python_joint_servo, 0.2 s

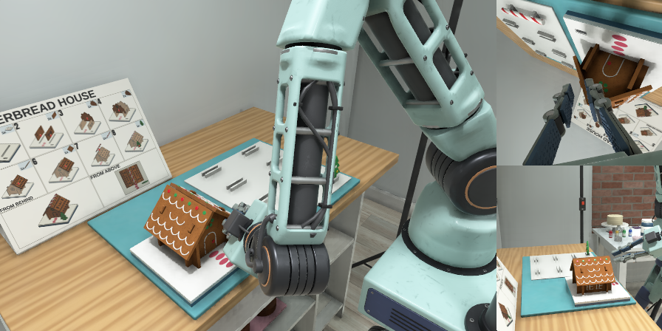R joints -41 33 36 136 -78 85 -59, 344 190 140, 77 -45 -45, 6 75 -65, 22. Torso joints 374. Base. Camera -48 572 579, 59 -63 -51, -74 -68 -2
arm.servo_j([-0.710, 0.582, 0.620, 2.368, -1.356, 1.485, -1.033])
arm.gripper.move(0.022)
torso.move(0.374)
base.move(0.000, 0.000, 0.000)

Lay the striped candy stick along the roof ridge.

arm.servo_j([-0.668, 0.542, 0.633, 2.348, -1.270, 1.441, -0.984])
